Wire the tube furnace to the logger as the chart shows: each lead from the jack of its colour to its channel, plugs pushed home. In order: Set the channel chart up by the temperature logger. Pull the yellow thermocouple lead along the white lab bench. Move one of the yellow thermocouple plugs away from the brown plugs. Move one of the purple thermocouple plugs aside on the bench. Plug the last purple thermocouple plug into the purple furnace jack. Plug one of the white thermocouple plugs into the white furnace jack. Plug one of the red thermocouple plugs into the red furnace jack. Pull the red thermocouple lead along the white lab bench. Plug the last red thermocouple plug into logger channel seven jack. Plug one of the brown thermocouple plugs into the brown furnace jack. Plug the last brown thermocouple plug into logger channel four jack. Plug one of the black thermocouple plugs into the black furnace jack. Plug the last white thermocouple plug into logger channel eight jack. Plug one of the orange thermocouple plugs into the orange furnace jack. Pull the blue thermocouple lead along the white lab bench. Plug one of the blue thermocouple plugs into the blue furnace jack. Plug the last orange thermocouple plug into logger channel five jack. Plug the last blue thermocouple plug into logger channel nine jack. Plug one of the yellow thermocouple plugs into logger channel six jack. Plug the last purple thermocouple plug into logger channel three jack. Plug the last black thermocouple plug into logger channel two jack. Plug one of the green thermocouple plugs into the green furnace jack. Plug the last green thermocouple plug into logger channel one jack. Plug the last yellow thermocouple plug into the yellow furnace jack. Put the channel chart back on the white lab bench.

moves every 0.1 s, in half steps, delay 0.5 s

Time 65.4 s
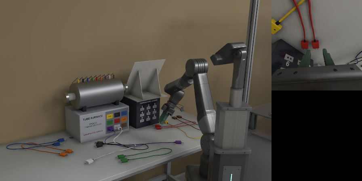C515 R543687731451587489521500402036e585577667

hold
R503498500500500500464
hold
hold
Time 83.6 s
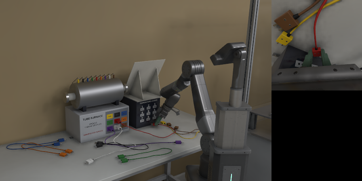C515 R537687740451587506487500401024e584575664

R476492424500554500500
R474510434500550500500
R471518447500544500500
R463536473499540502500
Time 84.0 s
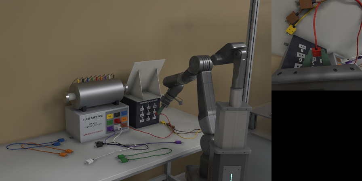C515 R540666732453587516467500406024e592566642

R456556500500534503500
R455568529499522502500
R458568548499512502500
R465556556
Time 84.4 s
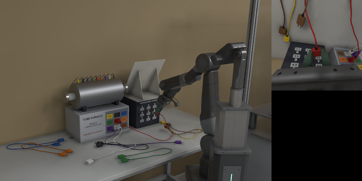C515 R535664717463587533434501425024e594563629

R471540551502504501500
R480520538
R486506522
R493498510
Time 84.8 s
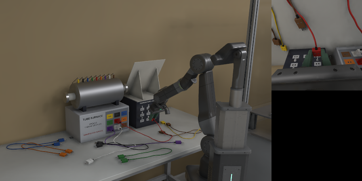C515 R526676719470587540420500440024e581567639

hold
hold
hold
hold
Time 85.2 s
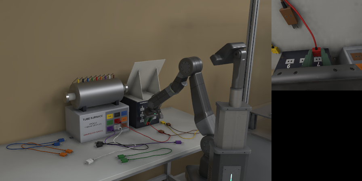C515 R520684728471587541419500442024e573571647

R499496502
R496496502
R495496504
R496496505
R495496506
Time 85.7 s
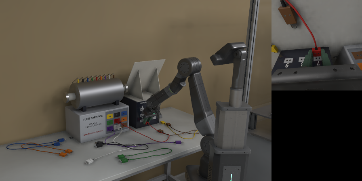C515 R519684729471587541419500442024e573572647

R494498508
R494498508
R493496507
R493498507
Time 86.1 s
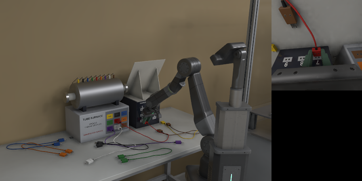C515 R518683730471587541419500442024e572572648

R490498510
R492496511
R491496513
R489496515
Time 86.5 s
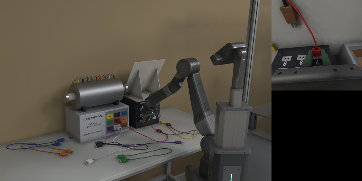C515 R517683731471587540418500442024e571573649

R488496513
hold
hold
R496496502
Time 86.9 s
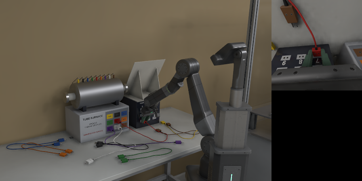C515 R516683733472587540419500442024e570573650

R501496496
R502496494
hold
hold
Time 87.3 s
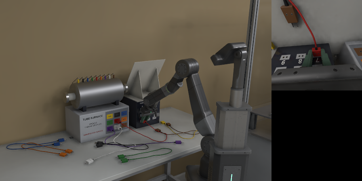C515 R515683733472587540418500442024e570574650

R501498498500500500500
hold
hold
hold
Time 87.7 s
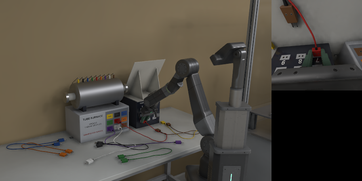C515 R515684733471587541418500442024e570573650

R502498497500500500515
hold
hold
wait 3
R504494498
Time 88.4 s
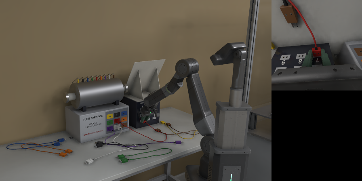C515 R515684733472587541418500442024e570573650

R509482491
R513466482500498503500
R521446471
R534432463500500500500
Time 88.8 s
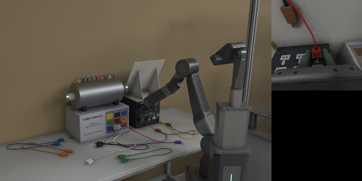C515 R515684733472587541418500442039e570573650

R556428457
R578438453500496500500
R598464453500494500500
R598500460
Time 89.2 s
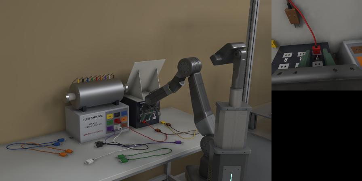C515 R518677730470586541419499442039e576570645

R574546477498496499500
R542576493
R514578508
R500560510501500498500
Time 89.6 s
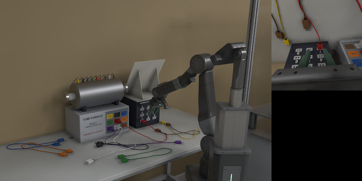C515 R533665720469586540420500440039e591563631

R495538506
R496520502
hold
hold
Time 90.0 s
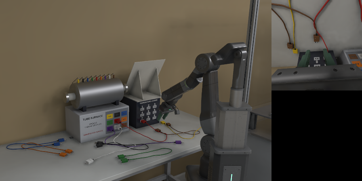C515 R543677718469587539421499438039e591564634

R501498498
hold
R500500500500500500494
R498504503
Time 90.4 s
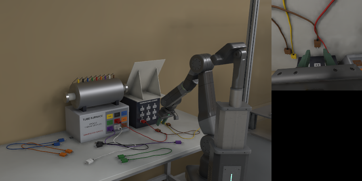C515 R542683719469587539421500438039e587565638

R494510505500502500500
R489518512499506502505
R487526515499508502500
R487532518500508500500
R489534515
R490530510502502501500
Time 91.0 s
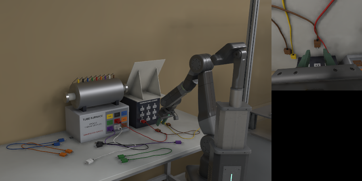C515 R542684719470587540421500438033e586566639

R494524505
R498516503
R503508500
R507502490
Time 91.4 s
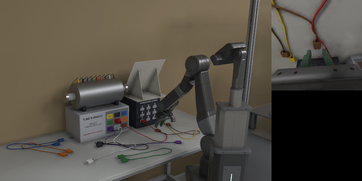C515 R539690723472587541418500443033e580569646

R511498485
R511496485
R508498489
R505498494
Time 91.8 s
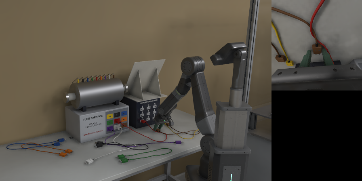C515 R538694724471587541418500443033e577571649

hold
R503500500500500500467
R501500498
hold
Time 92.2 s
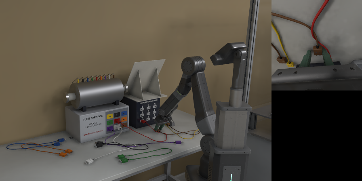C515 R539694722471586541418500443033e579570647

hold
hold
hold
R505486496
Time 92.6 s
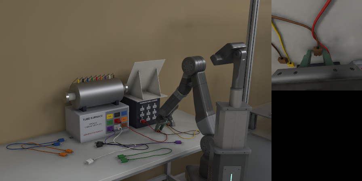C515 R540695721471586541418500443033e579570647

R506470492
R508444486
R506420477
R499402464
R486396455
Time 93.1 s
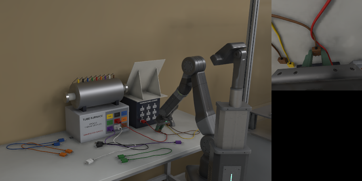C515 R539694721471586541418500443024e579569646

R460408446
R433430439
R412460434
R402484434499498502500
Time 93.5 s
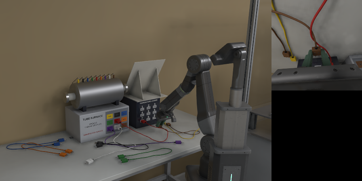C515 R541681718471586541418500443024e589564633

R392502437
R389514445
R393536470
R404558500
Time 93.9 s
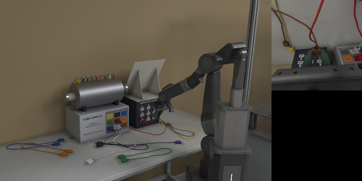C515 R530664706472586542418500443024e596562623

R422574533
R441574554500498503500
R458558558
R468538551
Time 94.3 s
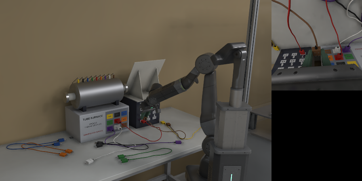C515 R508664693471586541418500443024e584564625

R480520538
R488510523
R496502512
hold
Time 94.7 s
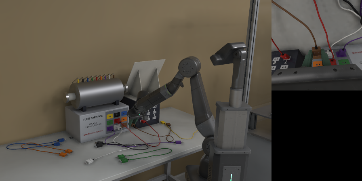C515 R492679700471586541418500442024e565571635

hold
hold
R500500500
R498500503500502500500
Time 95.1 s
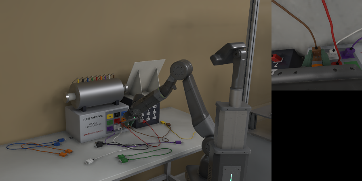C515 R488683707470586541418499442024e560574639

R494500505
R495500506
R495500506
R497500508
R497500508
